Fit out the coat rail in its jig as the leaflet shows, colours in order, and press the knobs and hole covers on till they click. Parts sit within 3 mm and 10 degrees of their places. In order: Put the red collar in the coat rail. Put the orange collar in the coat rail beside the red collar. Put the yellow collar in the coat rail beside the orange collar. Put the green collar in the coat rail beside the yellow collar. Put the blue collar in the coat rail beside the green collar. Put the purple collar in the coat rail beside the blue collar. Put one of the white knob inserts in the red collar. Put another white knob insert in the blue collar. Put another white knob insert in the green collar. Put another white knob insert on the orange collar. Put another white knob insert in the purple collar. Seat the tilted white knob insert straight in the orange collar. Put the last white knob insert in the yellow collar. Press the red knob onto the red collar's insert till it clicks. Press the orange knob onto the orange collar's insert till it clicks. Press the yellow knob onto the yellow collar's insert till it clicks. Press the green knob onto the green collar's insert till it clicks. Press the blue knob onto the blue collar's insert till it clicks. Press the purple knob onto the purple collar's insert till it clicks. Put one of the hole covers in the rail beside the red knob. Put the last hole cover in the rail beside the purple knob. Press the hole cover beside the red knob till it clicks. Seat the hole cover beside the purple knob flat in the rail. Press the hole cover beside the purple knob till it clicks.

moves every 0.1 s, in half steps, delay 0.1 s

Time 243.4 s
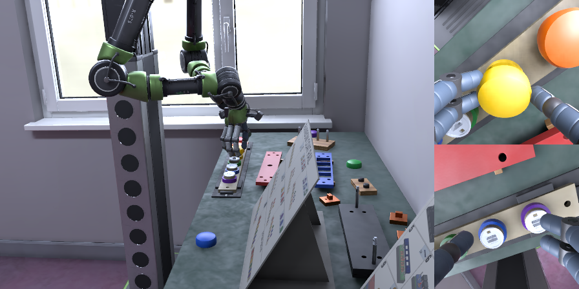C516 R510606596500600500455500411064t500459646i512540646m488540647e417540571 L511621644499600500581501558043t500529644i512470646m488469646e473546715

L500514500
L500514500
L500512500
L500510500
hold
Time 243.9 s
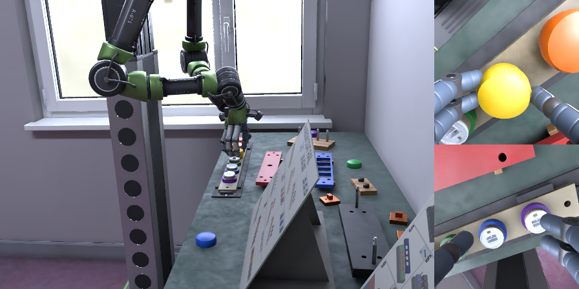C516 R510606596500600500455500411064t500459646i512540646m488540647e417540571 L510623645499600500581501558043t500529644i512470646m488469646e474547714

hold
hold
L500500500
hold
hold
hold
L500500500500500500500
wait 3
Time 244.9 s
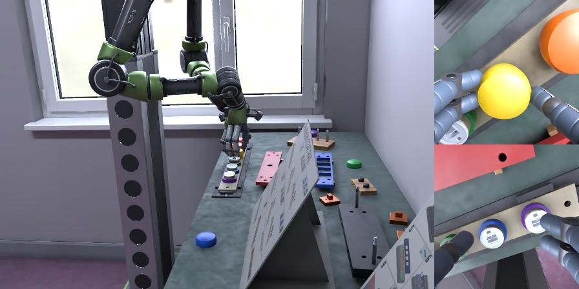C516 R510606596500600500455500411064t500459646i512540646m488540647e417540571 L510623645499600500581501558043t500529644i512470646m488469646e473546715

R504472499 Lt500478493i500520495m500519496
R511442497503504505500 Lt500490498i500509498m500509499
R531414483507518517500 Lt500501500i500499500m500500501
R552408464510532533500 Lt500502500i500498500m500498500
R572428433514546547500 Lt500502500i500497500m500497500
R582456403514554553500 L500496500t500503500i500496500m500496500
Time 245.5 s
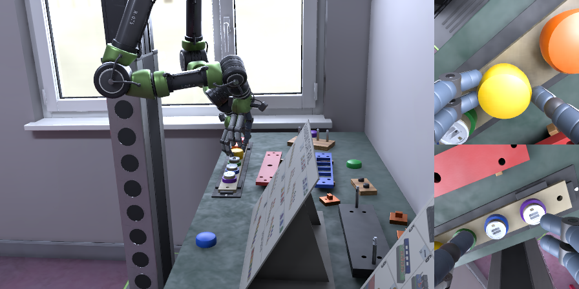C516 R514595595493600503449499414064t500459646i512540646m488540647e422542575 L510623645499600500581501558046t500531645i512468647m488468647e473546715

R572472376509554549500 L501476498t500509500i500492500m500492500
R546476359501548540500 L503450497500502500500m500494500
R507476357487536525500 L521416492500508500500t500507501i500495500m500496500
R471476358477530513500 L545396485500516500500
R451480360470532503500 L585412478500520500500
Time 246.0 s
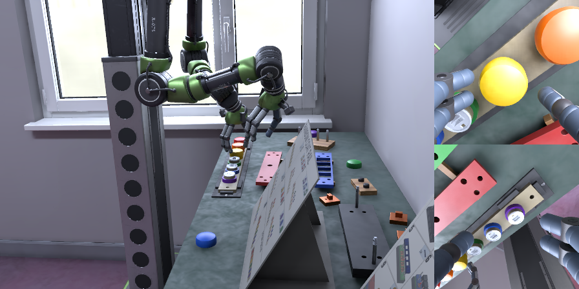C516 R525588573468594515426485435064t500459646i512540646m488540647e450551581 L511617644499600500582501557062t500540645i512461647m488460647e473546715

R446484358470542496500 L620444468501522498500
R446492356473552491500 L647474462501524498500
R447496354479562487500 L661490458501524498500
R445500353482570486500 L667496458501524498500
R438502355482574484500 L667498458501524496500
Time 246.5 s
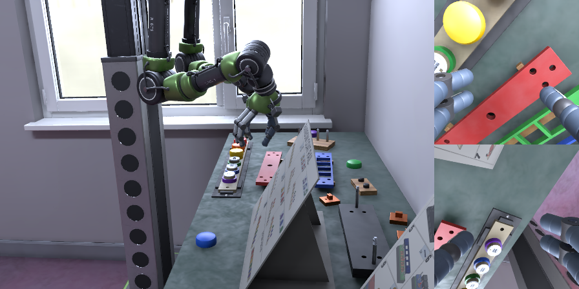C516 R516585545473596508410478463064t500459646i512540646m488540647e451550586 L533606638498600500589502545064t500541646i512460647m488460647e471549702

R430504361485574482500 L667498458499524496500
R422508367485574482500 L666498458499524496500
R413520375484572484500 L666500458499524496500
R407532381484570484500 L666500458499524497500
R405552393483564486500 L666500458499526497500
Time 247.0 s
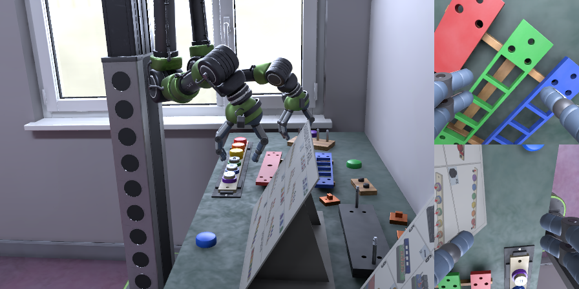C516 R504586518490599509401488512064t500459646i512540646m488540647e457550590 L566606630499600500595501530064t500541646i512460647m488460647e486552682

R407572404485558489500 L666498456499526497500
R414594423486548491500 L664500455499524497500
R424614443489540494500 L659510458499524497500
R439628467490528497500 L631544465499524497500
R456632488494520500500 L599580474499522497500
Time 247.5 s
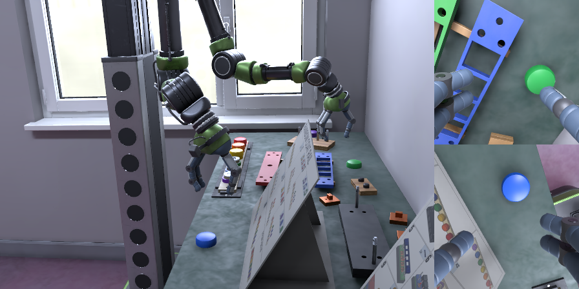C516 R487601499500600503413499549064t500459646i512540646m488540647e461550592 L599607621499600501599501513064t500541646i512460647m488460647e510545666

R470616501495512503500 L556594485499518497500
R483592507 L526586492497514497500
R491556508 L505558497
hold
R497510503
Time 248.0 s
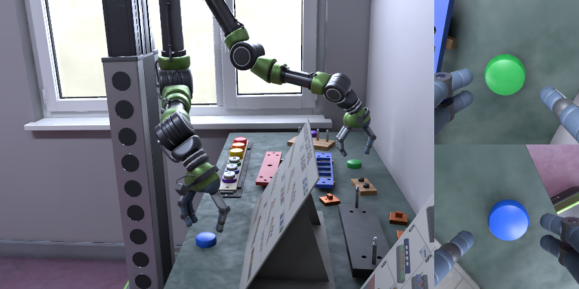C516 R481622498500600501417500556064t500459646i512540646m488540647e463550592 L612621618500600500600500501064t500541646i512460647m488460647e524538660

L498504499
L498502499500500500500
hold
hold
hold
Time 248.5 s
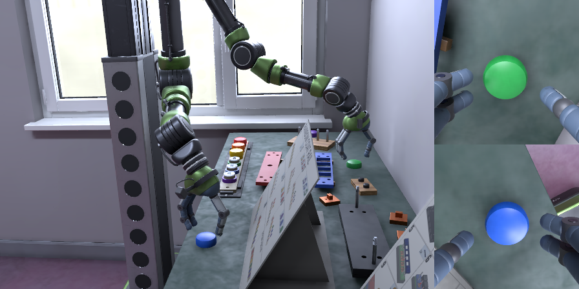C516 R481623498500600500417500556064t500459646i512540646m488540647e463550592 L612623617500600500600500501064t500541646i512460647m488460647e524538659

hold
L499498504
R497498503
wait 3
R502510501 L499510502
R504524501 L500522500
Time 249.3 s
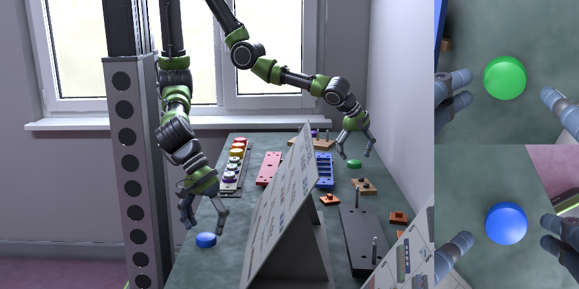C516 R481623498500600500417500556064t500459646i512540646m488540647e463550592 L612623618500600500600500501064t500541646i512460647m488460647e524538660

R504534501 L500532500
R504538501 L500534500
R502530501 L497530501
R499522502 L497522501
hold
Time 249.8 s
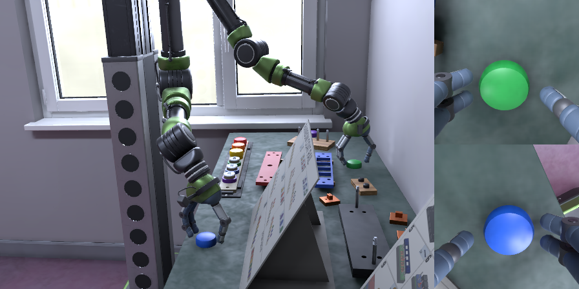C516 R482629498500600500417500556064t500459646i512540646m488540647e462550591 L612629618500600500600500501064t500541646i512460647m488460647e527535658

R497506501
hold
hold
hold
hold
